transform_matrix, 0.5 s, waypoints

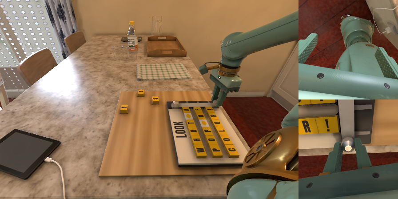R 293 -584 60, 1 0 -100, 83 -56 0, 24. L 320 189 315, 0 0 -100, 0 -100 0, 110. Base. Head -45 36. Camera 153 -62 406, 57 -57 -59, -71 -71 0
right matrix: 0.558 0.829 0.008 0.293 0.829 -0.559 0.004 -0.584 0.007 0.004 -1.000 0.060; gripper: 0.024
left matrix: 1.000 0.000 -0.001 0.320 0.000 -1.000 0.002 0.189 -0.001 -0.002 -1.000 0.315; gripper: 0.110
base: 0.000 0.000 0.000
head: -0.785 0.628

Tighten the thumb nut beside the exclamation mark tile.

right matrix: 0.659 0.752 0.008 0.294 0.752 -0.659 0.013 -0.584 0.016 -0.002 -1.000 0.060; gripper: 0.020
left matrix: 1.000 0.001 -0.001 0.321 0.001 -1.000 0.000 0.189 -0.001 0.000 -1.000 0.314
head: -0.773 0.632
